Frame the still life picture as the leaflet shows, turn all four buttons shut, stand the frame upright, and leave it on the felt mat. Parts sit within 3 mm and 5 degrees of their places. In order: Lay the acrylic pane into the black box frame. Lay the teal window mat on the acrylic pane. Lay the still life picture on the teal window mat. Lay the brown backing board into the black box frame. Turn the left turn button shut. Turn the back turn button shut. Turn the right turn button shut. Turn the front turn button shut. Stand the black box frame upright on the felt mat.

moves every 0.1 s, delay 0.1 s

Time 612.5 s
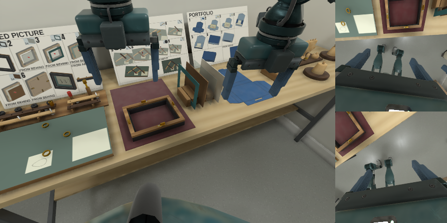C544 R546557324500600500599500511110e604490278 L475546322500600500599500511110e408507292

hold
B500499500
B501497501
B501494501
B502490502
B502486503
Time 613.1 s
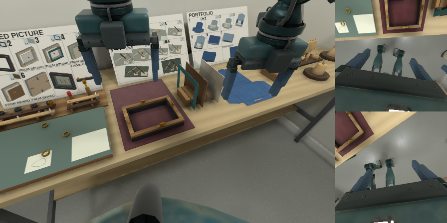C544 R546557324500600500599500511110e604490278 L475546322500600500599500511110e409507292

B503483503
B503481504
B504478504
B505475505
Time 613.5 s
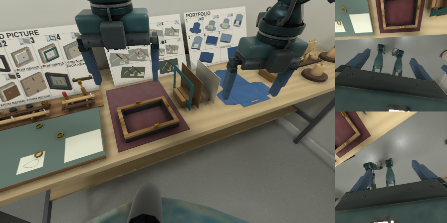C544 R546557324500600500599500511110e604490278 L475546322500600500599500511110e408507292

B505472505
B505470506
B506468507
B507466507
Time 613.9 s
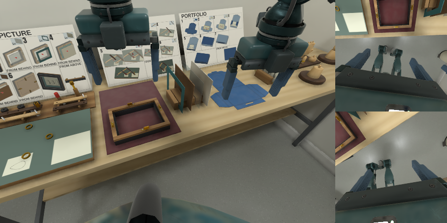C544 R546557324500600500599500511110e604490278 L475546322500600500599500511110e408507292

B507465507
B507463507
B507462508
B507461508
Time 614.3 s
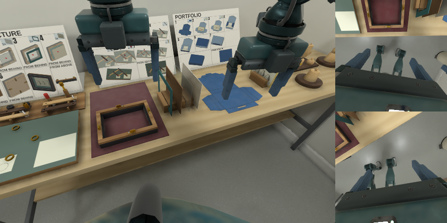C544 R546557324500600500599500511110e604490278 L475546322500600500599500511110e408507292

B507461508
B507460508
B507460508
B507461508
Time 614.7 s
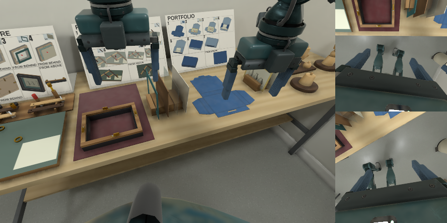C544 R546557324500600500599500511110e604490278 L475546322500600500599500511110e409507292

B507461508
B507461508
B507463507
B507464507
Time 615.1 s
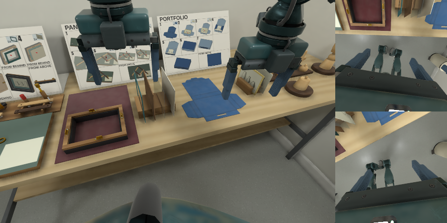C544 R546557324500600500599500511110e604490278 L475546322500600500599500511110e408507292

B506466507
B506468506
B506470506
B505472506
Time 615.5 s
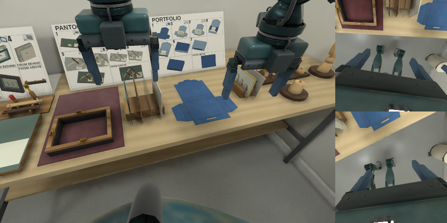C544 R546557324500600500599500511110e604490278 L475546322500600500599500511110e408507292

B504474505
B504477504
B504480504
B503483504
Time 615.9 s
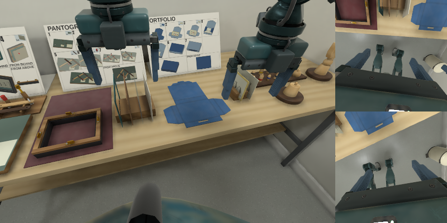C544 R546557324499600500599500511110e604490278 L475546322500600500599500511110e408507292

B502487503
B502490502
B502493501
B501496501
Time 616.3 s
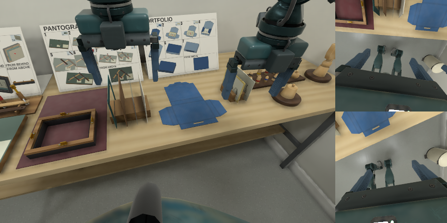C544 R546557324499600500599500511110e604490278 L475546322500600500599500511110e408507292

hold
hold
hold
hold
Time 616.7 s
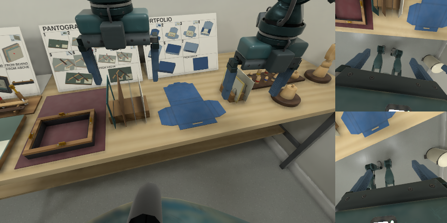C544 R546557324500600500599500511110e604490278 L475546322500600500599500511110e408507292

hold
L501500499
L502500498499498499500
L504501497497497497500
L507502495496495495500
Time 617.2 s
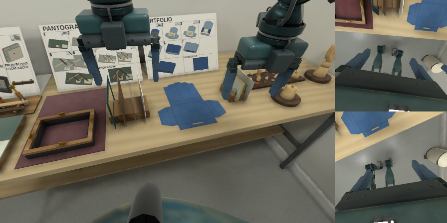C544 R546557324500600500599500511110e604490278 L475546322501600499599500512110e408507292

L509502493494493494500e498500499
L511501490493491492500e497499498
L513499489491490491500e497501499
L516499487489488490500e497503500
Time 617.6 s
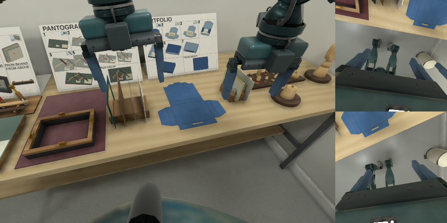C544 R546557324500600500599500511110e604490278 L479547319510599492597492522110e407508292

L519497487486485489500e497504500
L521495485484483488500e497504500
L522491485482481488500e495505499
L523487485479479488500e494505499
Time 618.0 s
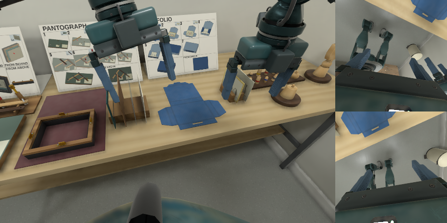C544 R546557324500600500599500511110e604490277 L487546313528593477588484544110e406509292

L524483487475478487500e494505499
L524479489472476487500e494506499
L525474492469475488500e494507499
L524468496466474489500e494506499
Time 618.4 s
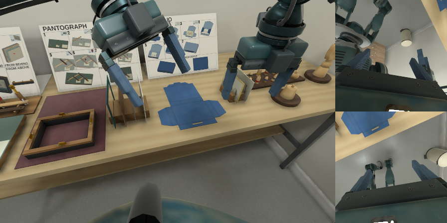C544 R546557324500600500599500511110e604490278 L497539308555574461565492575110e404511292

L522464502462474489500e492507498
L518461508458474490500e492508498
L515459516454474491500e493508498
L511458524450475491500e492507497
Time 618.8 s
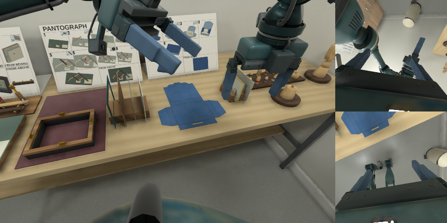C544 R546557324500600500599500511110e604490278 L506524308580540456533531589110e401514291

L505459533447477490500e492507497
L499461542444478490500e492510498
L493466550441480489500e491510497
L486472556438482487500e491508496
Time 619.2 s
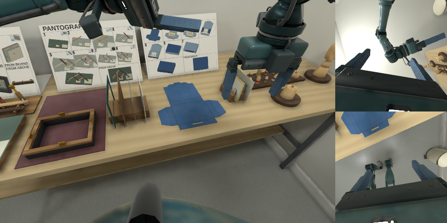C544 R546557324500600500599500511110e604490278 L509507322597498474515586550110e398517290

L480482561435484486500e491508496
L474492564434487484500e491510496
L469503566433488481500e492508496
L465515565432490479500
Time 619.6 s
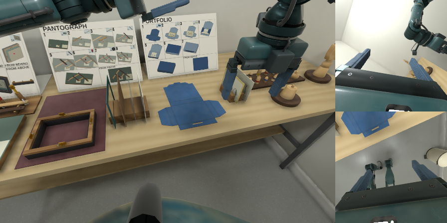C544 R546557324500600500599500511110e604490278 L501499348595471514532588466110e395520288

L463526561432491477500
L461537554433491474500
L461547547433491472500e492508495
L463555537434491470500e493505495
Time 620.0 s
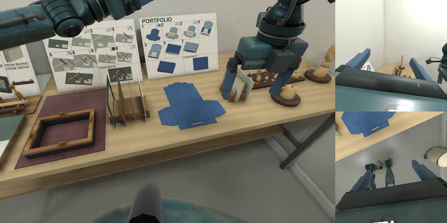C544 R546557324500600500599500511110e604490278 L485509373579477556559507420110e391524287

L465560527435490469500e493506496
L470567518436489470500e494510497
L477568510440488477500e499507500
L488558504452491491500e506502505
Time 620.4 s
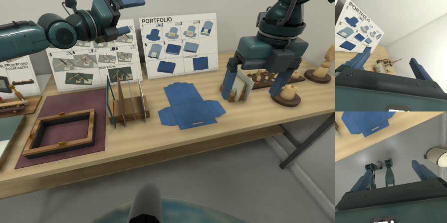C544 R546557324500600500599500511110e604490278 L471535385566511575550419468110e389527285

L498546500466496505500e514499512
L501535499476500514500e518498514
L500529498482502518500e519496513
L499524495485503519500e520494513
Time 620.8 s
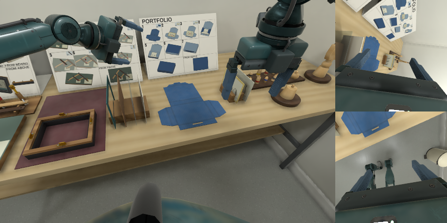C544 R546557324500600500599500511110e604490278 L467556385558551563551417521110e393528289

L498520493485504519500e521494512
L496517490485504518500e520497511
L495515488485503516500e520499511
L495513486486503515500e519499510
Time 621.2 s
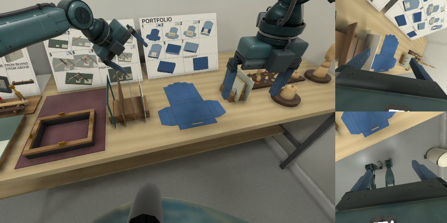C544 R546557324500600500599500511110e604490277 L466565382544577546572439534110e402526294

L495510485486504514500e520498510
L495507484486504513500e519498508
L495505483487503512500e517499507
L495503484488503511500
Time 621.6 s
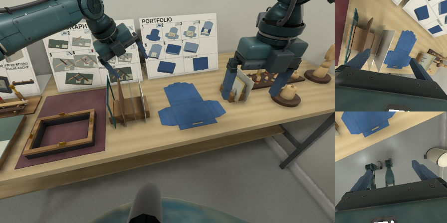C544 R546557324500600500599500511110e604490278 L464569376528592526584463540110e410525298

L495501486489504510500
L496499488490505510500e518498505
L497497490492506509500e517499505
L498496493494507508500e517499505
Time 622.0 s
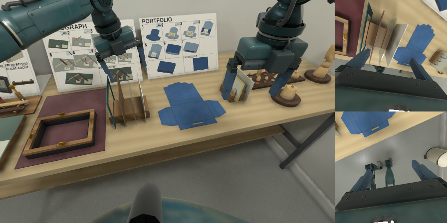C544 R546557324500600500599500511110e604490278 L462569370514599509591483539110e417524300

L498495496496507508500
L499496499497507507500
L500496500498506505500
L500497501499504503500
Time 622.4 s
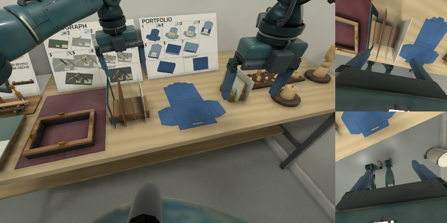C544 R546557324500600500599500511110e604490278 L461568368504600501595496530110e424523302

L500498501500503502500
hold
L500500500500501501500
hold
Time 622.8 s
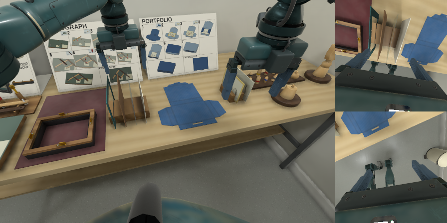C544 R546557324500600500599500511110e604490278 L461567368500600500597500525110e427522302

hold
L500503500500500500460
L500506500500500500460
L500509500500500500460
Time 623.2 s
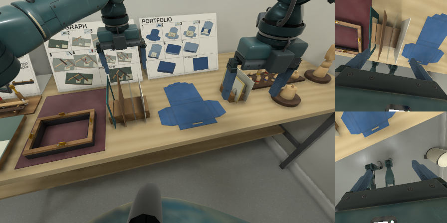C544 R546557324500600500599500511110e604490278 L461567368500600500597500525109e427522303

L500510500500500500460
L500510500500500500460
L500510500500500500460
L500511500500500500460
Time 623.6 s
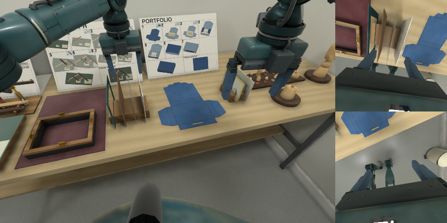C544 R546557324500600500599500511110e604490278 L461571368500600500597500525073e426524303

L500511500500500500464
L500510500
L500510500
L500509500
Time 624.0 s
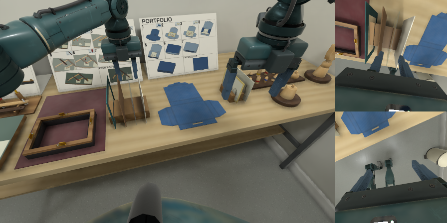C544 R546557324500600500599500511110e604490278 L461575368500600500597500525037e425527303

L500507500
L500504500
hold
hold
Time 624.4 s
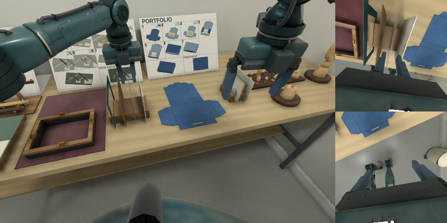C544 R546557324500600500599500511110e604490278 L461579368500600500597500525028e425528303

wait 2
L499505499
L498511499499500501500
L498516499
L500517499
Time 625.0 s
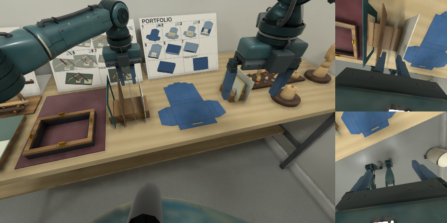C544 R546557324500600500599500511110e604490278 L461581368499600499597501525028e424530303

L500515500
L499512500
L500508500
hold
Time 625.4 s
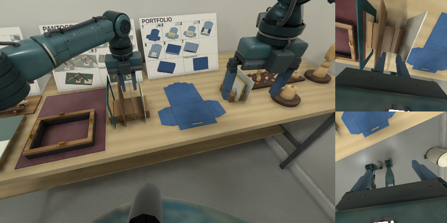C544 R546557324500600500599500511110e604490278 L461587367499600499597502525028e424533303

hold
L500499500500500500472
hold
L500500500
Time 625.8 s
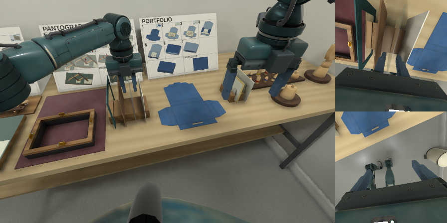C544 R546557324500600500599500511110e604490278 L461588367499600499597502525023e424533303

hold
hold
hold
hold
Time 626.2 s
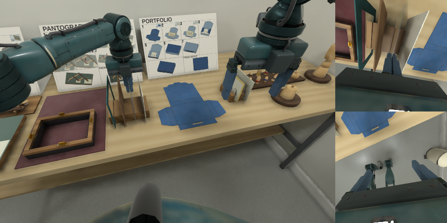C544 R546557324500600500599500511110e604490278 L461588367499600499597501525001e424533303

hold
L500491500
L500481500
L500469500
L500462499
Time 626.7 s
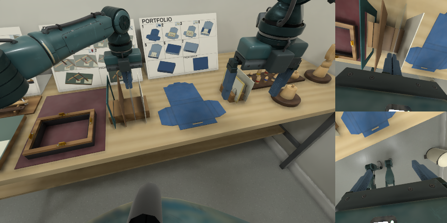C544 R546557324500600500599500511110e604490278 L461583367499600499597501525001e424532303

L500454500
L499450499
L495450496501502502500e504471496
L489453492502504503500e495473494
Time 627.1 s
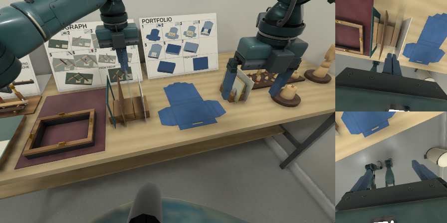C544 R546557324500600500599500511110e604490278 L460563367499600499597502525001e427523303

L479458486503507506500e481476490
L472464481504510508500e470478486
L468472479505513510500e465481483
L468481479506514511500e463483480
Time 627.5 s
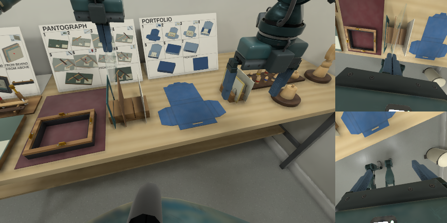C544 R546557324500600500599500511110e604490278 L451546361489599505599510513001e419512298

L472495482506514511500e466488481
L475507485506513511500
L478516487505513511500
L479520488505514511500
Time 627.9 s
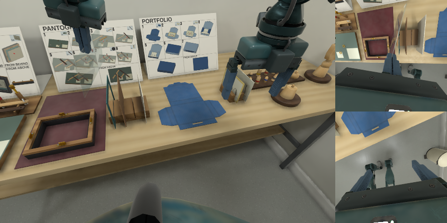C544 R546557324499600500599500511110e604490278 L439545353476595518597526495001e405507290

L480521488506514511500
L480521488506514511500
L480521489506514511500
L480522489505514511500
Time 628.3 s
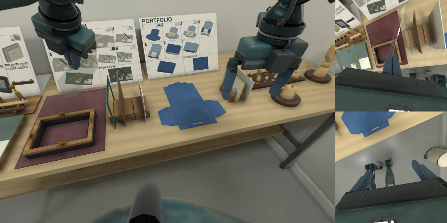C544 R546557324499600500599500511110e604490278 L431554348466588532588542477001e393511284

L480521488505513511500
L480521488506513511500e480506481
L481521489506514511500e479511480
L481520489506514511500e478517479
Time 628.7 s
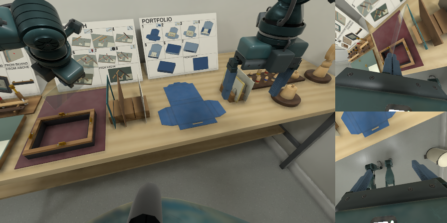C544 R546557324499600500599500511110e604490277 L422563343460579547574558465001e384515276

L481521488506514511500
L481521488506514512500
L481521488506513511500
L482521488506513511500
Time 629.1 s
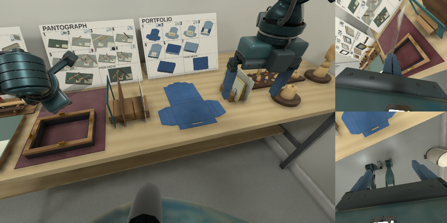C544 R546557324499600500599500511110e604490277 L414572338460568562554572457001e375522267

L482520489506514511500
L482520489506514511500
L482521488506514511500
L483520487506514511500
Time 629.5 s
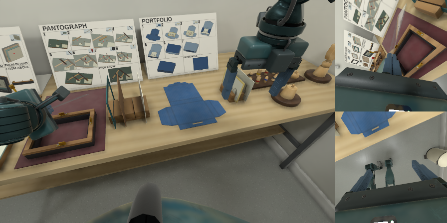C544 R546557324499600500599500511110e604490277 L407581333464556575533583455001e367529254

L483520488506513511500
L485520489506512510500
L488518491504510508500
L492516493503507506500
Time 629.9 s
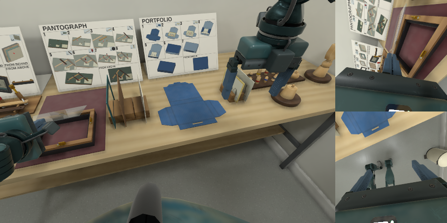C544 R546557324499600500599500511110e604490277 L400590328472544585512590457001e363536238

L496513497
L498510499501501501500
hold
L500501500
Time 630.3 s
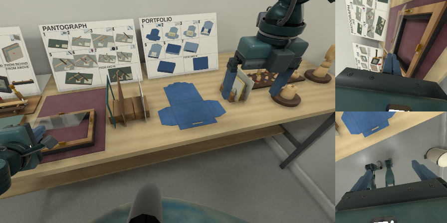C544 R546557324500600500599500511110e604490277 L398595326474541587506591459001e363537234

hold
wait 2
L501504503
L502508506500499499500
L502509505
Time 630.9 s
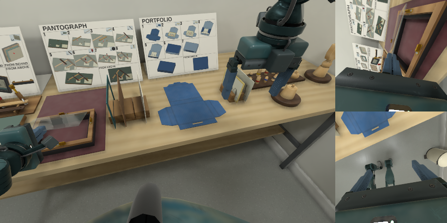C544 R546557324500600500599500511110e604490278 L399595327474541587506591459001e363538235

L500508503
L501505501
L502501502
L501500502501500498500
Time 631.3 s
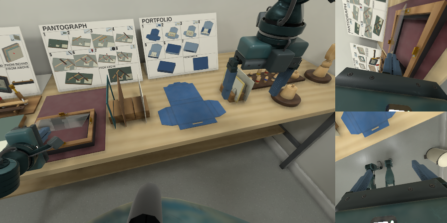C544 R546557324500600500599500511110e604490277 L399598328474542587507591459001e363538239

L499502501
L499504500501500497500
L499505500
L499504501
